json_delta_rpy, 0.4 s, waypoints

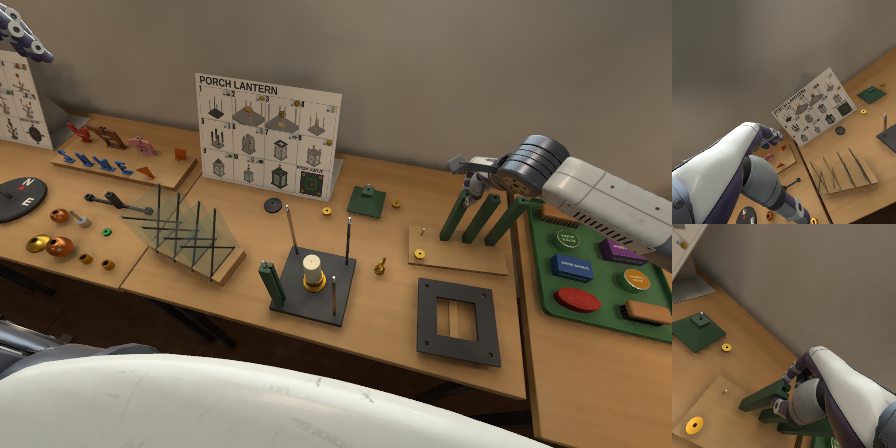R 608 -169 944, 0 -1 -100, 99 10 0, 6, tips 15 31 124, 16 60 125, 6 44 70, -10 40 62, -21 39 56. L 358 485 1269, 0 0 -100, -100 0 0, 96, tips 15 12 123, 21 -106 124, 4 -106 125, -13 -107 122, -28 -104 102. Base. Head 14 55. Camera 120 17 1453, 56 14 -82, 24 -97 0

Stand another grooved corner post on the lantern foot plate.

{"right": {"position": {"x": 0.0, "y": 0.0, "z": 18.0}, "grip": 0.00, "thumb": {"thumb_x": 1.2, "thumb_y": 16.4, "thumb_z": -4.9}, "index": {"index_x": 2.2, "index_y": -15.3, "index_z": -5.2}, "middle": {"middle_x": 0.0, "middle_y": 0.1, "middle_z": -4.4}, "ring": {"ring_x": 0.0, "ring_y": 0.0, "ring_z": -3.5}, "little": {"little_x": -0.1, "little_y": 0.6, "little_z": -2.9}}, "left": {"position": {"x": -0.3, "y": 0.2, "z": 0.0}}, "base": {"forward": 0.0, "left": 0.1, "turn_left": 0.0}}
